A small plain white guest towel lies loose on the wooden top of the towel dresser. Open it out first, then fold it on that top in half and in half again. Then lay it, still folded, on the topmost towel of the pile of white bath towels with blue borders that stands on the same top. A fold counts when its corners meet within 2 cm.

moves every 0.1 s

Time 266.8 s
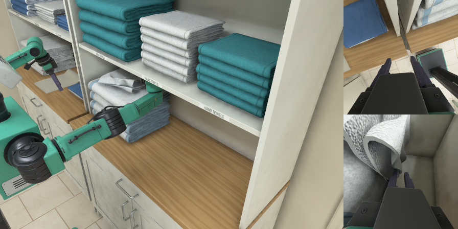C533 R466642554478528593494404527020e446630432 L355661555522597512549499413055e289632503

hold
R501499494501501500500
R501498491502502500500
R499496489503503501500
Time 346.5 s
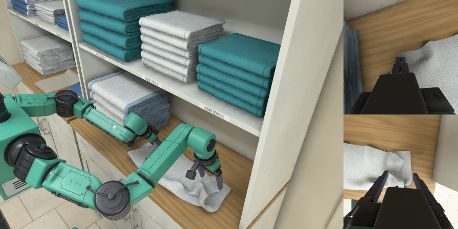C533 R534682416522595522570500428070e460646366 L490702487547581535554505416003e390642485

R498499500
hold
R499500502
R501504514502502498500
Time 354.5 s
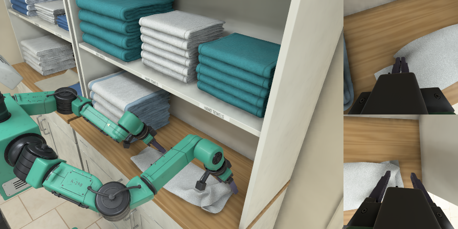C533 R550684413539588527561497421058e459647366 L490696474553582523546496411003e388640487

R505507514502501500500
R507512519502502501492
R506514516502502500500
R502516510
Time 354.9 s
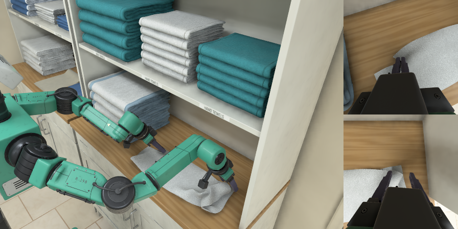C533 R553690420539588528559500420050e461649373 L490696474553582523546496411003e388640487

R500517504
R500516501
R499517501
R498514501500501500490
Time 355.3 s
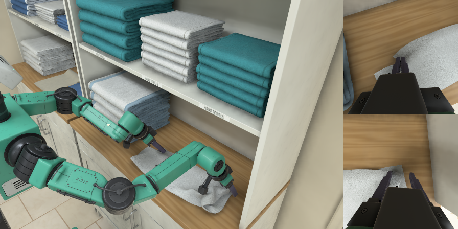C533 R553698421539588528559500419050e461652375 L490696474553582523546496411003e388640487

R497507501
R497500501501500500480
R497499501
R498499501500500500490
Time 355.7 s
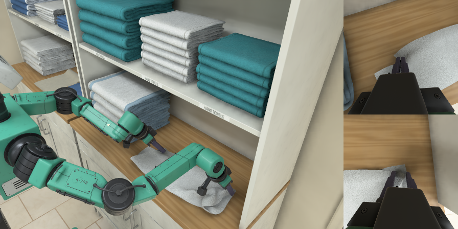C533 R552699422539587529559501419020e460653375 L489696474553582523546496411003e388640487

R498499501
R497499501500500500490
R497499501
R497499501500500499495
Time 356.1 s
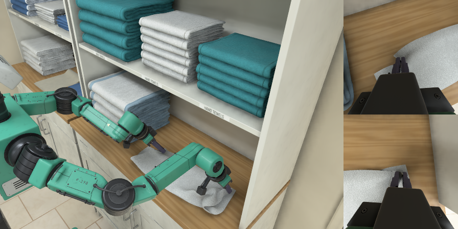C533 R552699422539587529559501419005e460653374 L490696474553582523546496411003e388640487

R497498502499500499495
hold
R498497501500500500500
hold
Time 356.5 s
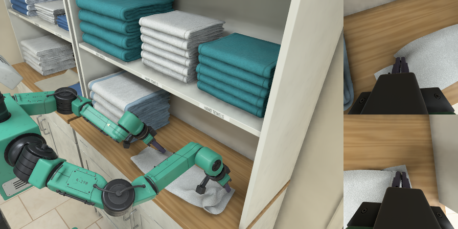C533 R552699422539587528559500419005e460653374 L490696474553582523546496411003e388640487

R498497500500500500490
hold
hold
hold
R497489498500498500500 L492490502500499501500e497492505
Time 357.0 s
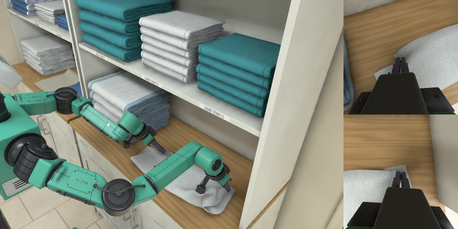C533 R552698423539587528559500419004e460653374 L490696474553582523546496411003e388640487

R494480497499497500500 L485482504499498502500e496487511
R491475495498496500500 L480478504498498503500
R489475494498496501500e501490493 L479477503498498504500
R491480495499497501500 L483481501499498503500
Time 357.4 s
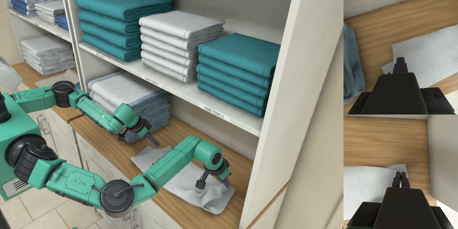C533 R549689421537588529563499422004e460650371 L483688475549584523549496413000e386635493

R494490497 L491491500499499502500
hold
hold
hold
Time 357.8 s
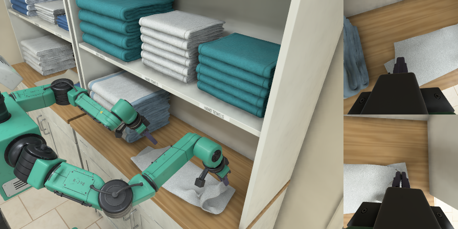C533 R548687420536588529564499423004e460649370 L481686475547585523549496413000e385634494

hold
hold
L513506509503502494540
L527514517506503489540
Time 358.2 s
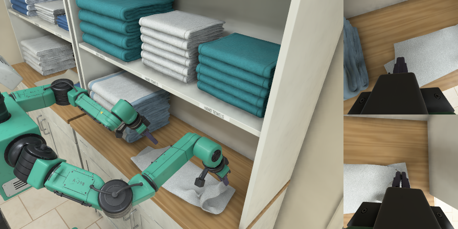C533 R548687420537588529564499423004e460649370 L483687477550583524548496413000e385635494

L527519517506503489540
L520520513505503490540
L513520509504502492520
L509520506503501494500
